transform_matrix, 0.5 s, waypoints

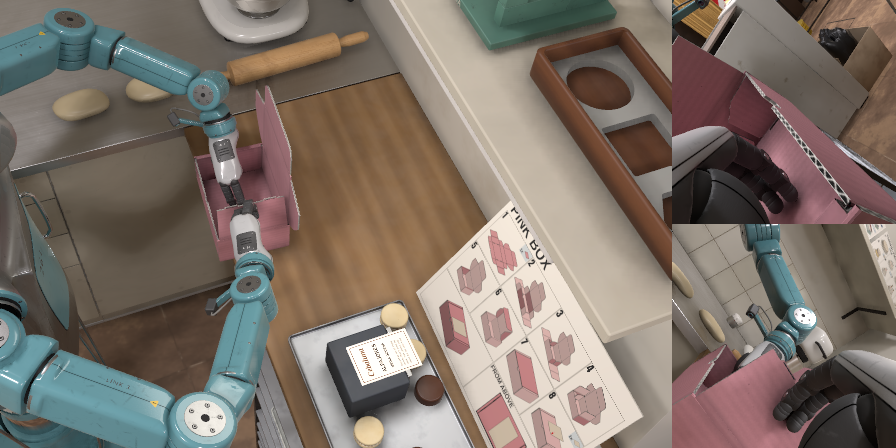R 487 -23 1027, 34 48 -81, 6 84 53, 49, tips 15 15 124, 21 78 125, 4 79 125. L 502 148 929, 17 -3 -98, 11 99 -1, 36, tips 15 -21 124, 21 -72 126, 4 -73 125. Base. Camera 242 -851 2353, 25 50 -83, 93 -37 6
right matrix: -0.939 0.060 0.340 0.487 0.229 0.844 0.484 -0.023 -0.258 0.532 -0.806 1.027; gripper: 0.049; thumb: 0.015 0.015 0.124; index: 0.021 0.078 0.125; middle: 0.004 0.079 0.125
left matrix: -0.979 0.109 0.172 0.502 0.105 0.994 -0.032 0.148 -0.175 -0.013 -0.985 0.929; gripper: 0.036; thumb: 0.015 -0.021 0.124; index: 0.021 -0.072 0.126; middle: 0.004 -0.073 0.125
base: 0.000 0.000 0.000

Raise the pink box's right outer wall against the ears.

right matrix: -0.966 0.064 0.251 0.491 0.169 0.892 0.420 -0.008 -0.197 0.448 -0.872 1.029; thumb: 0.015 0.014 0.124; index: 0.020 0.079 0.125
left matrix: -0.979 0.110 0.171 0.502 0.108 0.994 -0.019 0.149 -0.172 0.000 -0.985 0.922; gripper: 0.039; index: 0.021 -0.078 0.126; middle: 0.004 -0.072 0.125
